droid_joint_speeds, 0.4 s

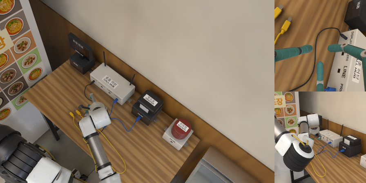R joints 9 61 -29 140 50 -57 67, 483 -143 95, 45 52 -73, 89 -27 36, 36, tips 0 -25 199, 21 12 200, -21 12 200. Torso joints 367. Base. Camera -18 -569 1335, 48 18 -86, 49 -86 10

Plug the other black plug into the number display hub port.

[0.33, 0.23, -0.05, -0.18, 0.95, -0.23, -0.94, 0.79, 0.000, 0.000, 0.000, 0.000, 0.000, 0.000, 0.000, 0.000, 0.000, 0.000, 0.000, 0.000, 0.000]
